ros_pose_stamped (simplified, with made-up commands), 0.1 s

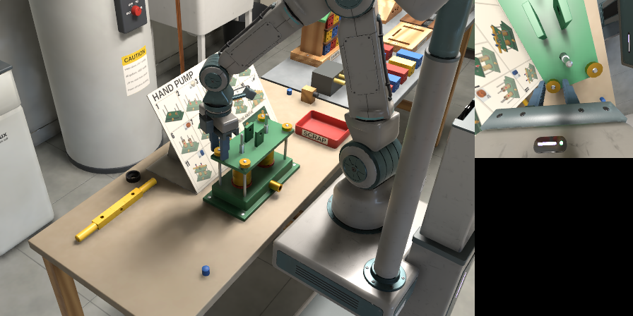R 412 118 159, 0 -1 -100, -96 30 0, 34. Base. Camera -292 920 965, 49 -62 -61, -78 -63 0
pose: {position: {x: 0.4116, y: 0.1178, z: 0.1595}, orientation: {x: 0.593, y: -0.805, z: 0.002, w: 0.002}}
gripper: {position: 0.0342}
base: {forward: 0.0000, left: 0.0000, turn_left: 0.000}

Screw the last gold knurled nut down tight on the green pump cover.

pose: {position: {x: 0.4116, y: 0.1179, z: 0.1594}, orientation: {x: 0.773, y: -0.634, z: 0.002, w: 0.002}}
base: {forward: 0.0001, left: 0.0000, turn_left: 0.000}
